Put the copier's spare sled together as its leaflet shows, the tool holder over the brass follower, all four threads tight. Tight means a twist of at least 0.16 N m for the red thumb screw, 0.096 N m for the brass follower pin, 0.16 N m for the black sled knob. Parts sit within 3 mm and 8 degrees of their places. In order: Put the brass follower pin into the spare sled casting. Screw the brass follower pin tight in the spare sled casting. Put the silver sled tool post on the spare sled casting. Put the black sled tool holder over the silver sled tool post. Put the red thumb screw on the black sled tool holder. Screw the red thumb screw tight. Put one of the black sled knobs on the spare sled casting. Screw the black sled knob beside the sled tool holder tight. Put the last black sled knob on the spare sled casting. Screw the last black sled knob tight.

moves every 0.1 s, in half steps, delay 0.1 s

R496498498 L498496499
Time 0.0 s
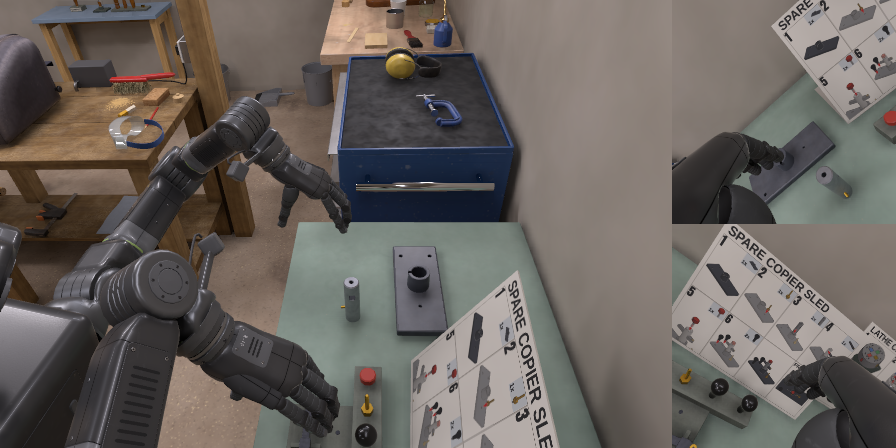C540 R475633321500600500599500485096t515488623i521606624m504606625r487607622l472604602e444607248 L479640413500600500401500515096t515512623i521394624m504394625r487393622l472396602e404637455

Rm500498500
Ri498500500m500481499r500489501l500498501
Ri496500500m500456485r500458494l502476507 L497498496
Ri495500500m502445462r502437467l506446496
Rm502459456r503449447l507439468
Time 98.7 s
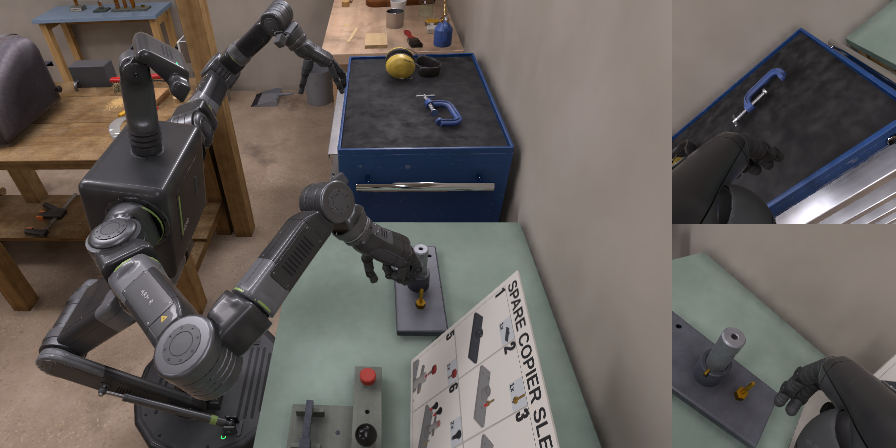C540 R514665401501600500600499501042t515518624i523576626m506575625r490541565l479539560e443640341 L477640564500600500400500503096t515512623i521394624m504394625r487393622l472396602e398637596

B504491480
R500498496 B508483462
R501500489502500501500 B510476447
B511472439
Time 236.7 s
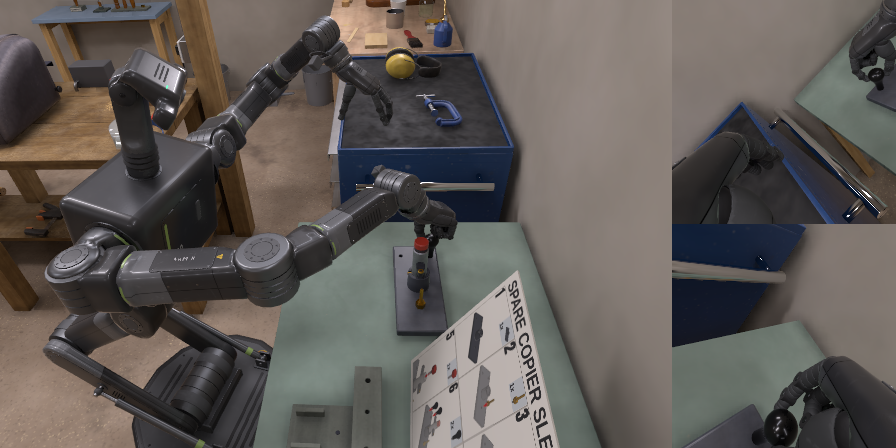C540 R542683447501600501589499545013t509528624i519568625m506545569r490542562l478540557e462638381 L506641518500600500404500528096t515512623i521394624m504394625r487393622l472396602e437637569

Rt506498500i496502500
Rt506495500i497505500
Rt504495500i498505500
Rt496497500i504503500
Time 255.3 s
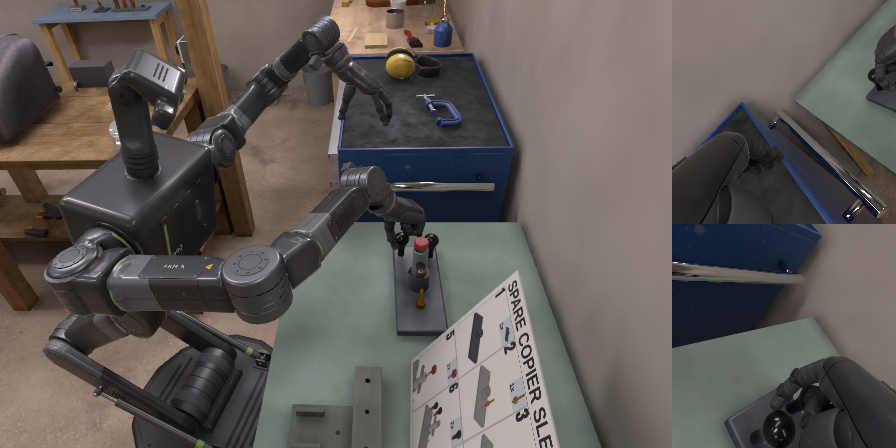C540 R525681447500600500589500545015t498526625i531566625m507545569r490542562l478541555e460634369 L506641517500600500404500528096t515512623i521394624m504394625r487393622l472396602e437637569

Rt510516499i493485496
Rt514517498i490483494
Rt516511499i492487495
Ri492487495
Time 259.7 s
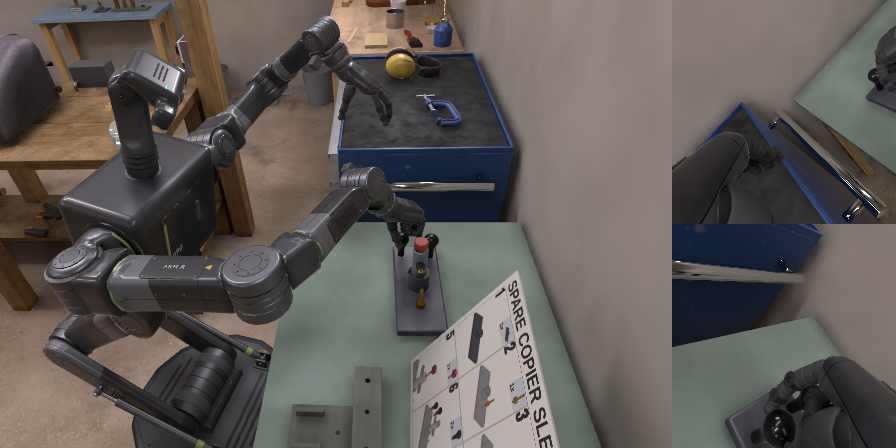C540 R525682447500600500589500545007t500531625i530562625m507545569r490542562l478541555e460634369 L506640517500600500404500528096t515512623i521394624m504394625r487393622l472396602e437637569

Rt516513497i492486494
Rt515515496i492485494
Rt514516495i493484494
Rt513518494
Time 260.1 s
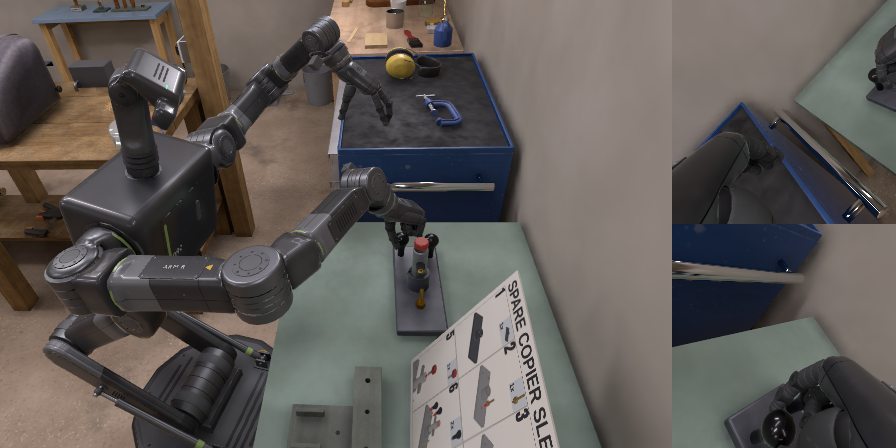C540 R525682447500600500589500545013t508527625i522566625m507545569r490542562l478541555e460634369 L506641517500600500404500528096t515512623i521394624m504394625r487393622l472396602e437637569

Ri496483494
hold
Rt502498500i498503500
Rt500495499i500505500
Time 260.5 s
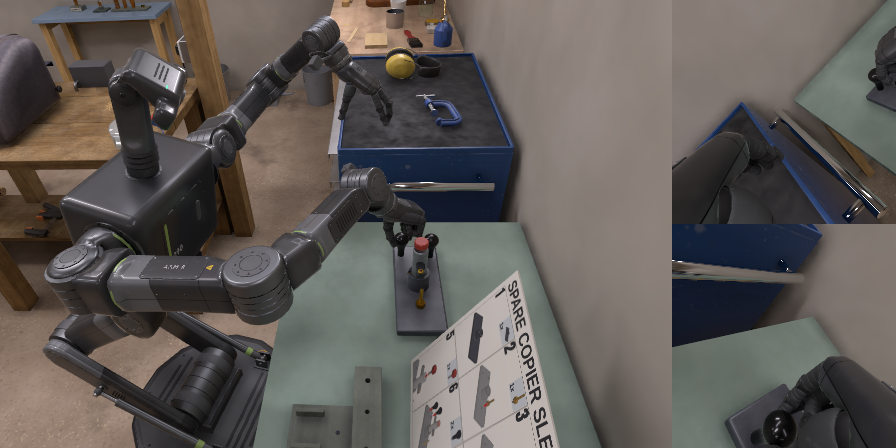C540 R525682447500600500589500545015t515526625i515567625m507545569r490542562l478541555e460634369 L506640517500600500404500528096t515512623i521394624m504394625r487393622l472396602e437637569

Rt498495499i501505500
Rt493498500i507502500
Rt486502500i513497500
Rt483507500i516493500
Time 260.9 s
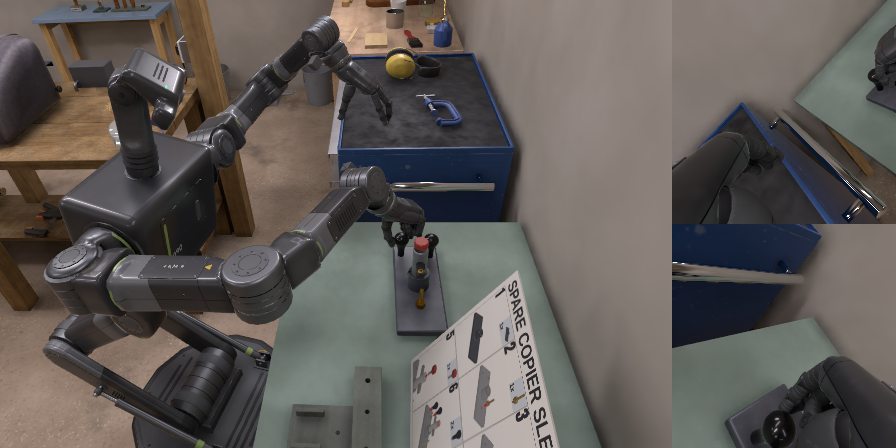C540 R525681447500600500589500545022t510521624i519572625m507545569r490542562l478541555e460634369 L506640517500600500404500528096t515512623i521394624m504394625r487393622l472396602e437637569

Rt488509500i512491500
Rt498511500i503490499
Rt508515499i494485496
Rt513518498i490483494
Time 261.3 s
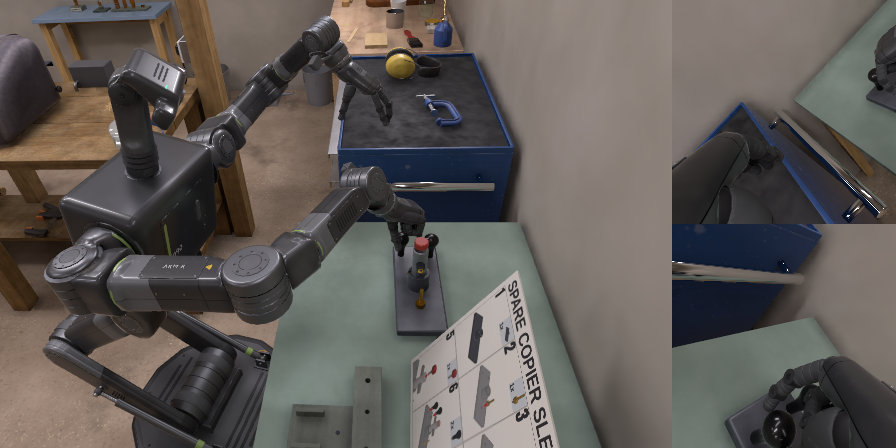C540 R525682447500600500589500545007t497531625i532561625m507545569r490542562l478541555e460634369 L506641517500600500404500528096t515512623i521394624m504394625r487393622l472396602e437637569

Rt516511499i492486495
Rt516511499
Rt516511498i492487495
Rt515513497i491486494
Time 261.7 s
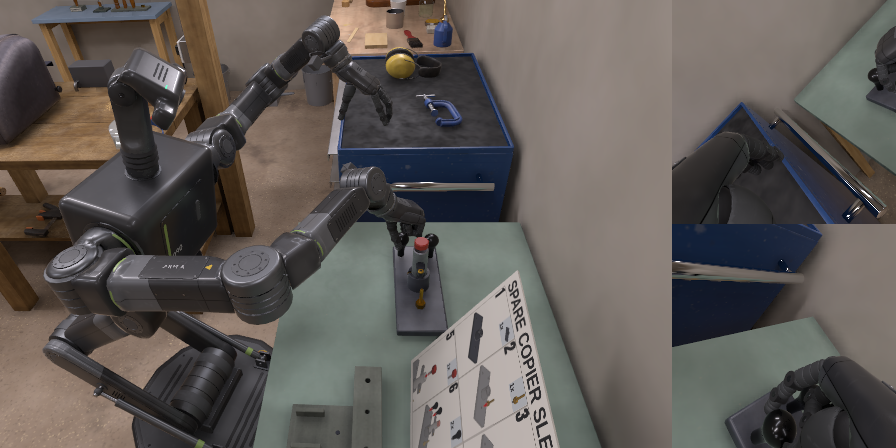C540 R525682447500600500589500545008t501530625i530562625m507545569r490542562l478541555e460634369 L506641517500600500404500528096t515512623i521394624m504394625r487393622l472396602e437637569

Rt515514496i491486494
Rt514516495i492485494
Rt514517495
Rt512518494i495483494
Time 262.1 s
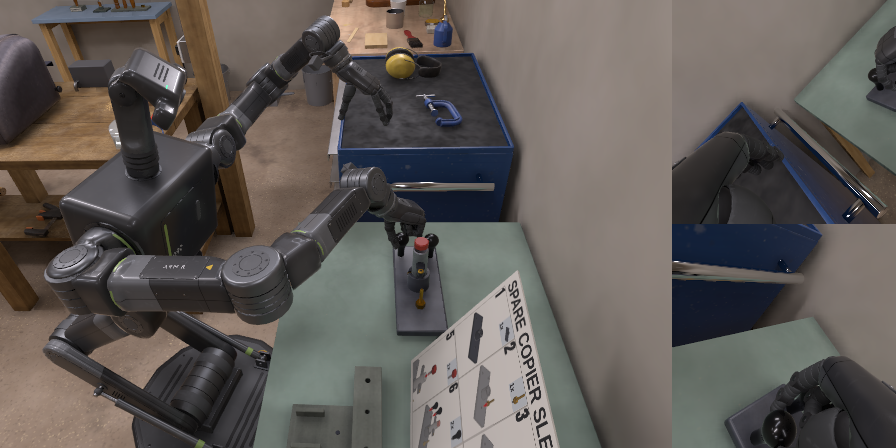C540 R525682447500600500589500545014t509527625i521566625m507545569r490542562l478541555e460634369 L506641517500600500404500528096t515512623i521394624m504394625r487393622l472396602e437637569

Rt510519494
Rt502499499i496502499
Rt501496500i499505500
Rt500495500i500505500
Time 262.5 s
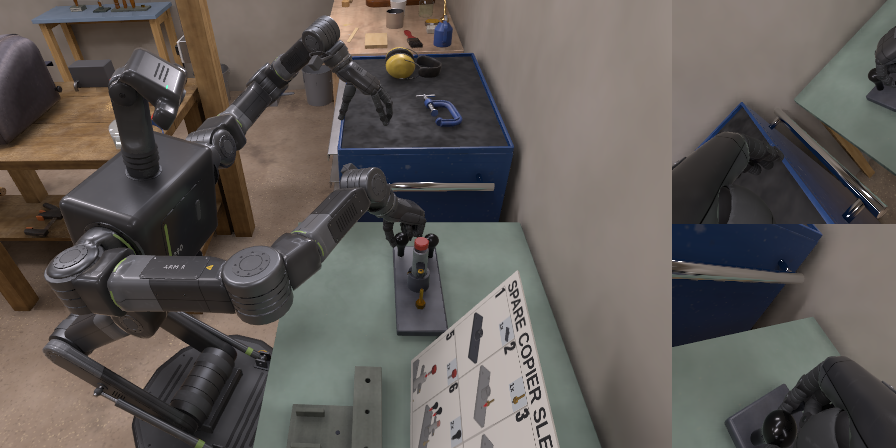C540 R525682447500600500589500545017t515525624i515568625m507545569r490542562l478541555e460634369 L506640517500600500404500528096t515512623i521394624m504394625r487393622l472396602e437637569

Rt495497500i504503500
Rt488501500i511499500
Rt483506500i516494500
Rt485509500i515491500
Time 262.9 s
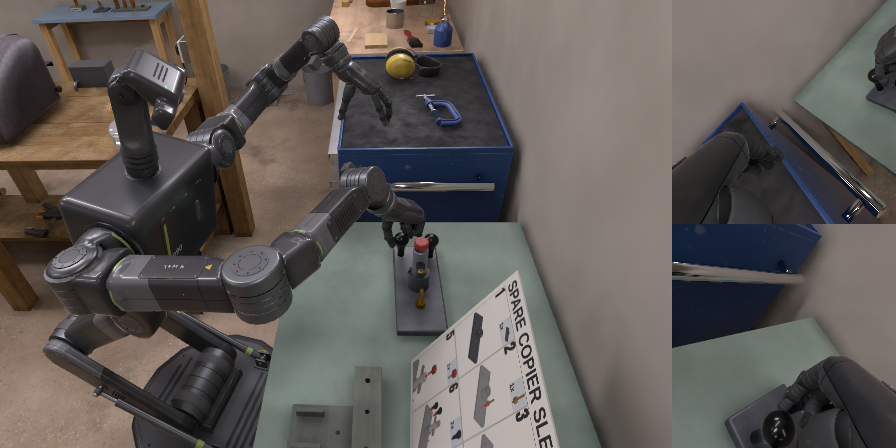C540 R525682447500600500589500545021t507522625i522571625m507545569r490542562l478541555e460634369 L506640517500600500404500528096t515512623i521394624m504394625r487393622l472396602e437637569

Rt494510499i507490499
Rt505513500i497487498
Rt513517498i491484495
Rt516512500i491486496
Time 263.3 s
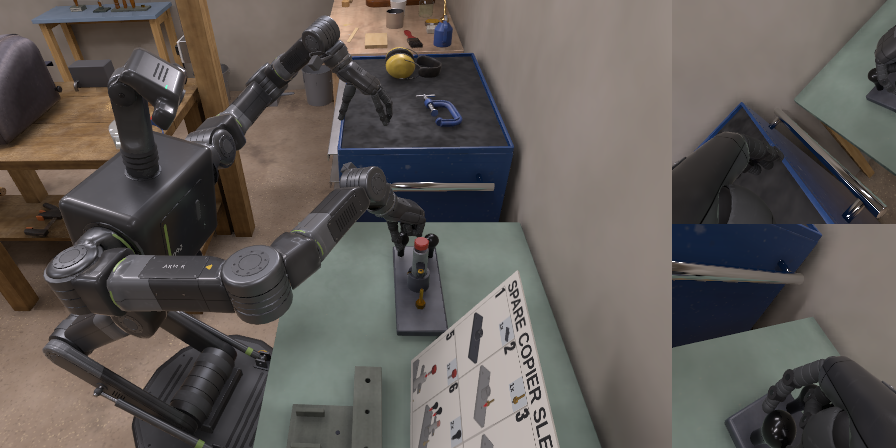C540 R525682447500600500589500545006t498532625i532561625m507545569r490542562l478541555e460634369 L506641517500600500404500528096t515512623i521394624m504394625r487393622l472396602e437637569

Rt516511499
Ri492487495
Rt515513497i491486494
Rt515514496
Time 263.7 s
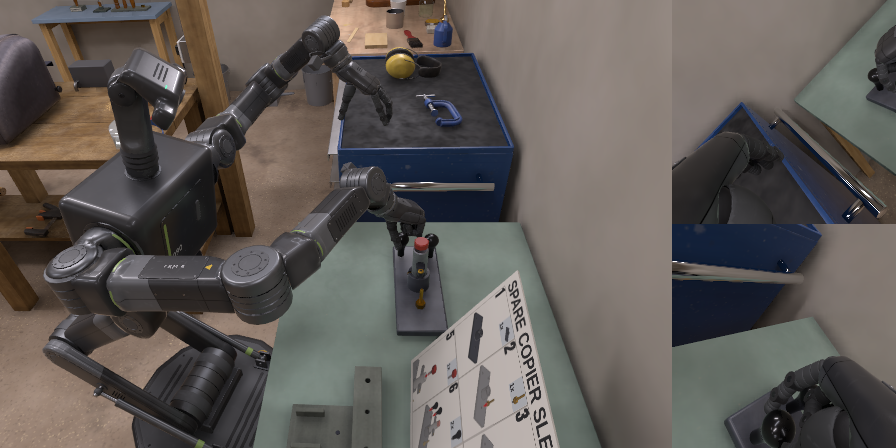C540 R525682447500600500589500545009t502530625i529563626m507545569r490542562l478541555e460634369 L506640517500600500404500528096t515512623i521394624m504394625r487393622l472396602e437637569

Rt515515495i492485493
Rt514517494i493484493
Rt513518494i493484494
Rt512519494
